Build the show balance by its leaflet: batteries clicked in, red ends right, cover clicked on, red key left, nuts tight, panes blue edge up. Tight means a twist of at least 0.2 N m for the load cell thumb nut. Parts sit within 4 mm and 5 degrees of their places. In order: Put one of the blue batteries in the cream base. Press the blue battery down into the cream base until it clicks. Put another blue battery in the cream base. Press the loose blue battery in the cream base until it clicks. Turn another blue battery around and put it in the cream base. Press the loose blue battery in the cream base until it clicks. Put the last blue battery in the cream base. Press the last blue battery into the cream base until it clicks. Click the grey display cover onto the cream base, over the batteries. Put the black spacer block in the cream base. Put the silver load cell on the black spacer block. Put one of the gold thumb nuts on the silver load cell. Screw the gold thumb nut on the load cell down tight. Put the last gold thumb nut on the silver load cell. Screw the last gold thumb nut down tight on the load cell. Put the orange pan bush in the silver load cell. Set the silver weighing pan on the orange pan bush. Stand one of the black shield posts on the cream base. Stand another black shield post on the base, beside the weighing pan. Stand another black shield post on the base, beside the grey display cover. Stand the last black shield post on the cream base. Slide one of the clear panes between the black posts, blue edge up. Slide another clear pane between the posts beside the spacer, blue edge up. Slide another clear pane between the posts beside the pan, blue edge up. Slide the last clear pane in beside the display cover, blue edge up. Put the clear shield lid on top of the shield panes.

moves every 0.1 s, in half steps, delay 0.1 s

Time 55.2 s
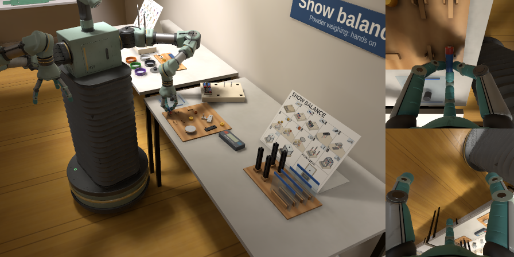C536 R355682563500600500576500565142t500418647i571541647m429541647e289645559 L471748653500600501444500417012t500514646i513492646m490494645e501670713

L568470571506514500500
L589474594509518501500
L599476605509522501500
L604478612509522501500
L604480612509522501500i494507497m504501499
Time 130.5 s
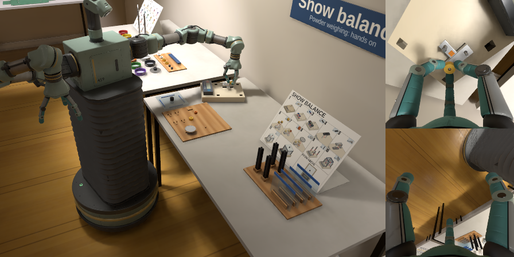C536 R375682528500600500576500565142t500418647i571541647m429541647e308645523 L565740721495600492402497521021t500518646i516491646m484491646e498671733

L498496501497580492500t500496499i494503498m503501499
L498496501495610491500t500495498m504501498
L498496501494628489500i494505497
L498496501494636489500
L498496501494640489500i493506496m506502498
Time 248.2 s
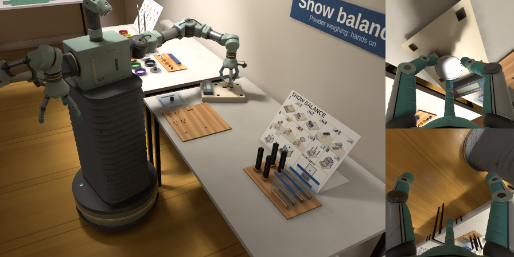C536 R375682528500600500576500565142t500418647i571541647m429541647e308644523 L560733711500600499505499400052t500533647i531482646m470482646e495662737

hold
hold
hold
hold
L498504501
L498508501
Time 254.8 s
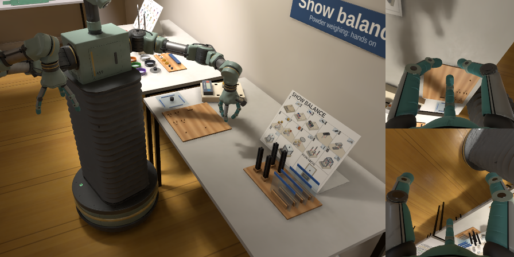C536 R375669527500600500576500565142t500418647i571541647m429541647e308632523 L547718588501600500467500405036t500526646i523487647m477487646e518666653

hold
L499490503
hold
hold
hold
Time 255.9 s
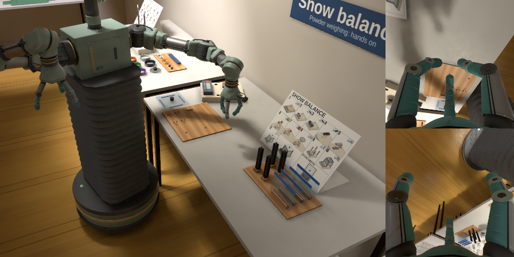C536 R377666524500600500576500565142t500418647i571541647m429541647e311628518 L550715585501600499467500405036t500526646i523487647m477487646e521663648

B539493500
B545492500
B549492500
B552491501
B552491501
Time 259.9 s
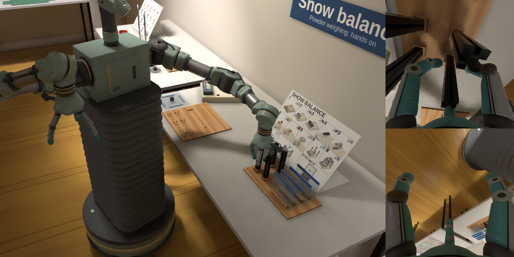C536 R406666476500600500576500565142t500418647i571541647m429541647e339628471 L580741534500600500468500405029t500522647i519489647m480488646e545676595

Lt500498499i496502498m502501499
Lt500496498i493504496m506504497
Lt500493496i490506494m509505495
Li492505496
Lt500493497
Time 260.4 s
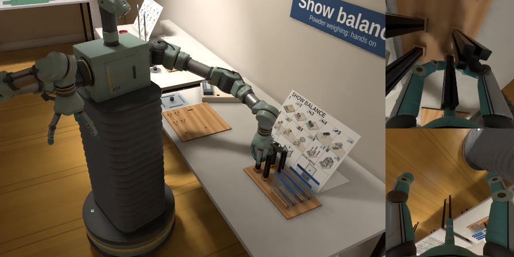C536 R406666475500600500576500565142t500418647i571541647m429541647e339628471 L580741534500600500468500405017t500517646i513492645m485491645e545676595

Lt500493497m508506496
hold
hold
L499486503t500492497m508507496
L499474503
L499462503
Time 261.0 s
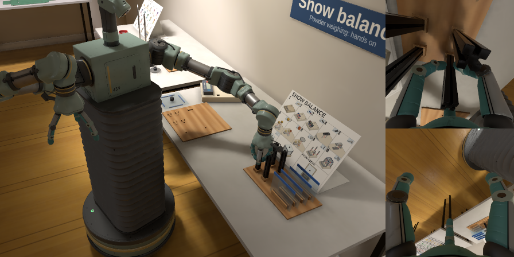C536 R406666475500600500576500565142t500418647i571541647m429541647e339628471 L580739534500600500468500405017t500517646i513492645m485491646e545675595

L499456503
L498458501
L496464501
L496476501
L499484503
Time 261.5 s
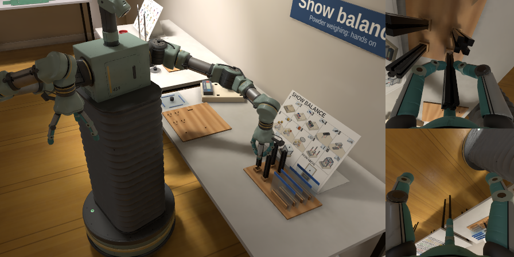C536 R406666476500600500576500565142t500418647i571541647m429541647e339628471 L580732534500600500468500405017t500517646i513492645m485491646e547671596

hold
L499496503
hold
Lt500492496i493505497m508508495
B496501500
B485505500
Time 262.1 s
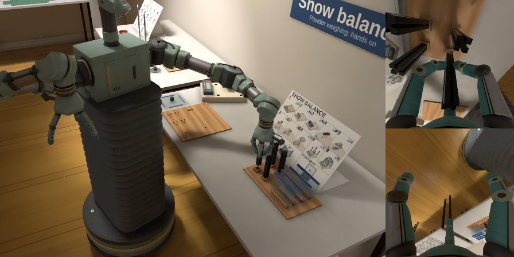C536 R406666476500600500576500565142t500418647i571541647m429541647e339628472 L580732534500600500468500405017t500517646i513492646m485492646e547671597

B470510500
B457514500
B451515500
B451515500
B458514500
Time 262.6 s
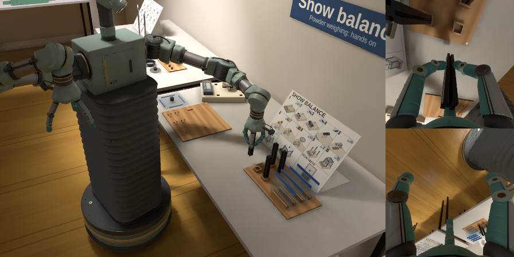C536 R396665498500600500576500565142t500418647i571541647m429541647e330628492 L571731556500600500468500405017t500517646i513492646m485492646e538671618

B470510500
B486504500
hold
Lt500491496i494505497m508508495
hold
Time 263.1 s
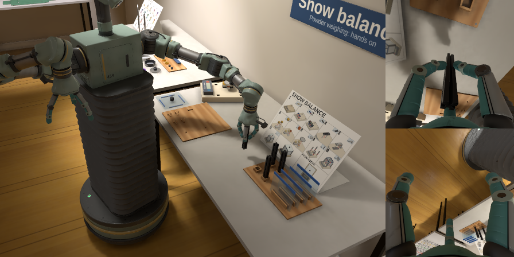C536 R395666503500600501576500565142t500418647i571541647m429541647e328628500 L568732562499600501468500405017t500517646i513492646m485492646e534671624

hold
hold
hold
hold
hold
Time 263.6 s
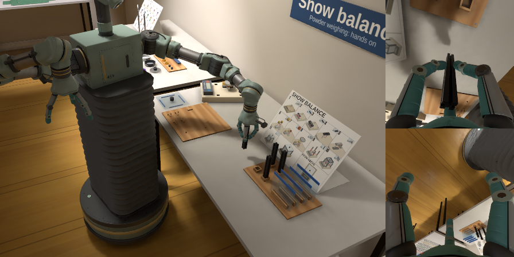C536 R394666505500600500576500565142t500418647i571541647m429541647e327628500 L568731563500600500468500405017t500517646i513493646m485492646e535671625

hold
hold
hold
L499484520500496500500
L500474540500492500500
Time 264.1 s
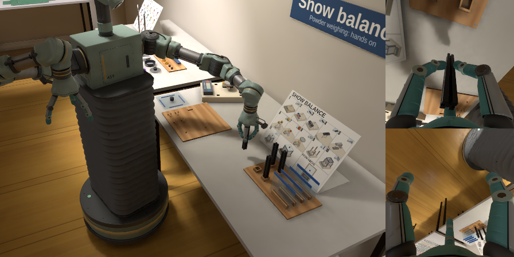C536 R394666504500600500576500565142t500418647i571541647m429541647e327628500 L568731563500600500468500405017t500517646i513493646m485492646e535671625

L504474583500484500500
L507482621500476500500i495505497
L509490650500470500500
L509494660501468502500
L508496665501468502500
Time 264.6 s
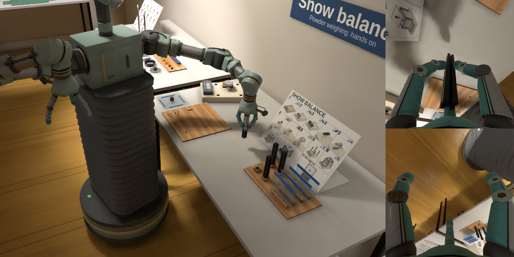C536 R394666504500600500576500565142t500418647i571541647m429541647e327628500 L570728587500600500484500401017t500517646i514493646m485492646e538670651

L509498662501468502500
L509498662501468502500
L509496662501468502500
L508496665500466500500
L508496665502466499500
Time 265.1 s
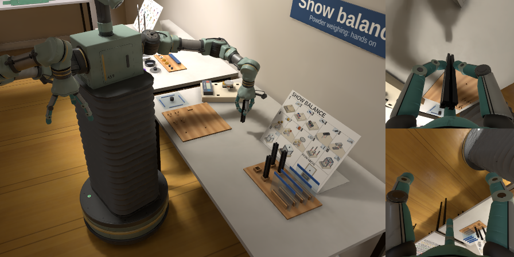C536 R394666504500600500576500565142t500418647i571541647m429541647e327628500 L572728622499600500509500400017t500517646i514493646m485492646e533666681

L507496663502466499500
L509496662503468501500
L509496662501468502500
L509496662500468500500i496504498m507509495
L507496663500468500500
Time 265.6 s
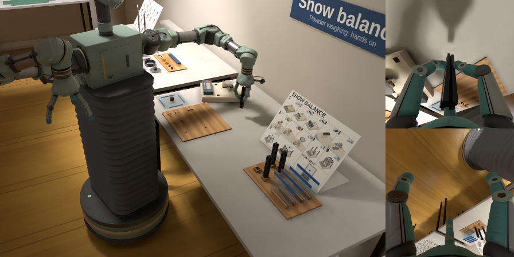C536 R394666504500600500576500565142t500418647i571541647m429541647e327628500 L574728657499600501533501406017t500517646i514493646m485492646e523655702

L508496665502466499500
L508496665502466499500
L509496662502468499500
L509496662502468499500
L509496662502468499500
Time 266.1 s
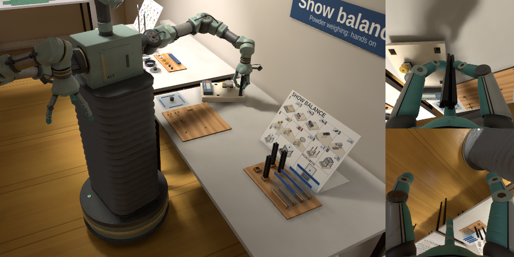C536 R394666504500600500576500565142t500418647i571541647m429541647e327628500 L577729692498600501555502416017t500517646i514493646m485492645e515645712

L507496663502468499500
L508496659502468499500
L506498640501472497500
L505502615501476497500
L502510582502484499500
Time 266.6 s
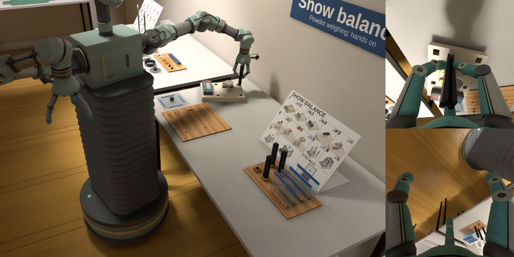C536 R394666504500600500576500565142t500418647i571541647m429541647e327628500 L579729724498600501572502431017t500517646i514493646m485492645e514645713

L502514554502490499500
L499512528502494499500
hold
hold
hold
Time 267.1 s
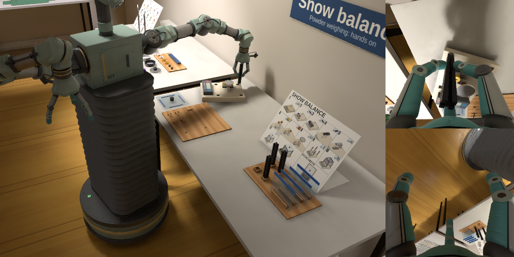C536 R394666504500600500576500565142t500418647i571541647m429541647e327628500 L579732731499600502576502435017t500517646i514493646m485492645e516649711

hold
hold
hold
L497496497
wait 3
L489496498
L481498494501502497500
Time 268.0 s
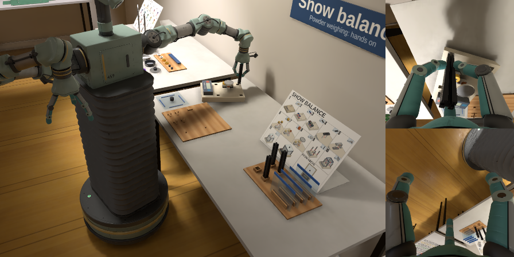C536 R394666504500600500576500565142t500418647i571541647m429541647e327628500 L579732731499600502575502434017t500517646i514493646m485492645e516648712

L481498494
hold
L493502498
L496508499
L497512499
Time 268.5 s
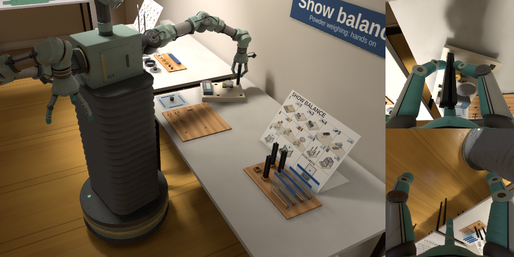C536 R394666504500600500576500565142t500418647i571541647m429541647e327628500 L577732730500600502575502434017t500517646i514493646m485492645e514646713

L498512501
hold
hold
hold
hold
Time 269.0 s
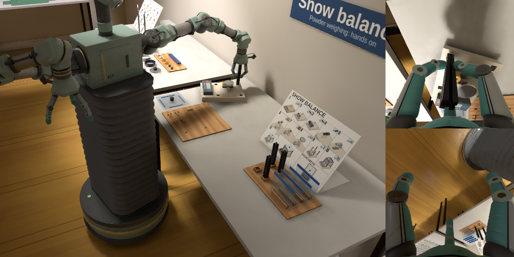C536 R394666504500600500576500565142t500418647i571541647m429541647e327628500 L577733730500600502575502434017t500517646i514493646m485493645e514647713

L497494499
L498482501i496504498m506507497
L508482504
L515484505
L512490504
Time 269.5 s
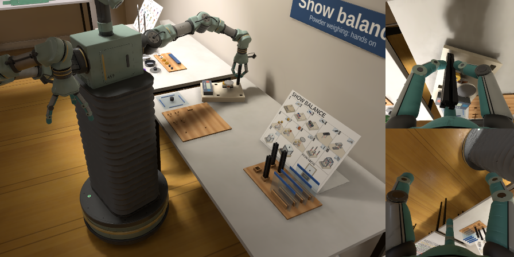C536 R394666504500600500576500565142t500418647i571541647m429541647e328628500 L578732730500600502575502434017t500517646i514493646m485492646e515647713

hold
hold
hold
hold
L489498498499498498500
L481500494499496498500
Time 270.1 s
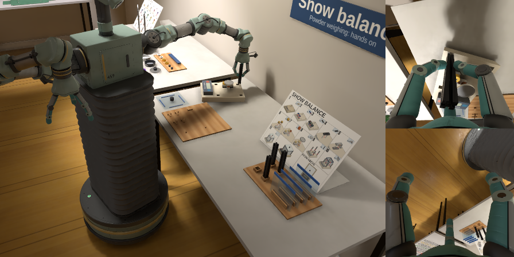C536 R394666504500600500576500565142t500418647i571541647m429541647e327628500 L579731731500600502575502434017t500517646i514493646m485492646e515648712

hold
L488498496
L494502500500498500500t499490495m507508496
L496508501
L498512501
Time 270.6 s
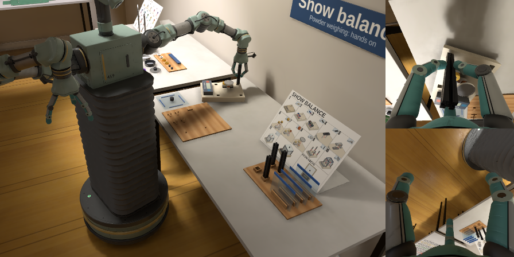C536 R394666504500600500576500565142t500418647i571541647m429541647e327628500 L577732730500600502576501435017t500517646i514493646m485492646e514646713

L497512499
L497508499
hold
hold
hold
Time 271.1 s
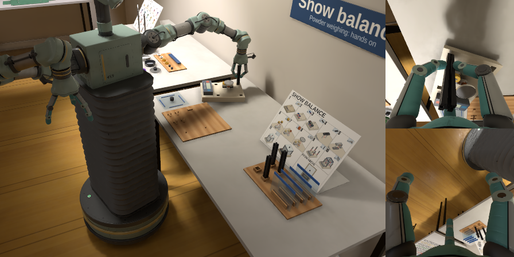C536 R394666504500600500576500565142t500418647i571541647m429541647e327628500 L577734730500600502577501436017t500516645i514493646m485492646e514647713

L500494500
L500482500
L508482504
L513484506
L510490505
hold
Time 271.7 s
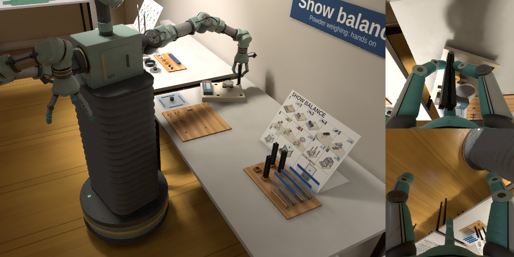C536 R394666504500600500576500565142t500418647i571541647m429541647e327628500 L579732730500600502577501436017t500516645i514493647m485492646e515647712

hold
L498496501
hold
L498496501
Lm508509494
L493496498501502502500
L486498497500502506500
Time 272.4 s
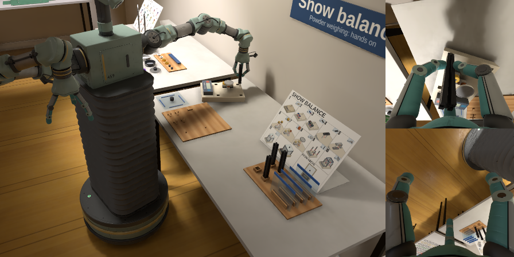C536 R394666504500600500576500565142t500418647i571541647m429541647e327628500 L579731731500600502576502436017t500516645i514493647m485492646e516648712

L485498495501502508500
L488498496
L493500498
L496506499
L498510501
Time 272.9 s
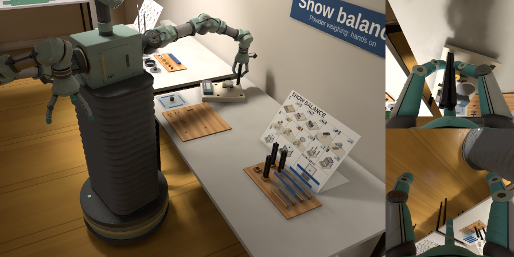C536 R394666504500600500576500565142t500418647i571541647m429541647e327628500 L577732730496600503576505435017t500517645i514493647m485492645e516648711

L497514499
L497510499
hold
hold
hold
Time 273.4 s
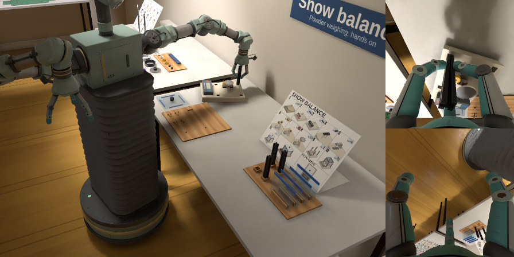C536 R394666504500600500576500565142t500418647i571541647m429541647e327628500 L577735730496600503576505435017t500517645i514493647m485492645e517649711

hold
L496508501
L498518501
L498522501
L497516499
Lt499492496i495504497m507509495
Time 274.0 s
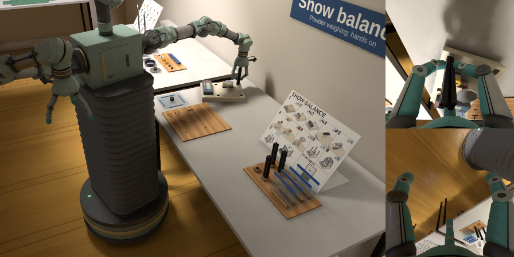C536 R394666504500600500576500565142t500418647i571541647m429541647e327628500 L577738730496600503576505435017t500517645i514493647m485492645e518652710

hold
hold
L498498501
hold
hold
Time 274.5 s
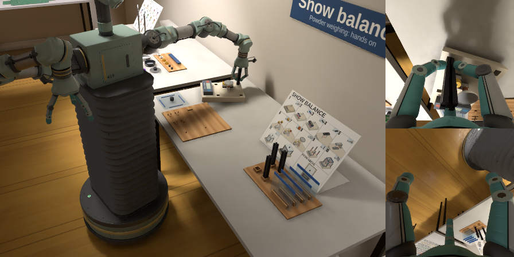C536 R394666504500600500576500565142t500418647i571541647m429541647e327628500 L577739730496600503576505435017t500517645i514493646m485492645e518652710

hold
Lt500495498i498502499m504504498
Lt500499500i499500500m501500500
Lt500502500i501499500m499499500
Lt500503500i502499500m497499500
Lt500504500i504498500m496499500
Lt500506500i507496500m494497500
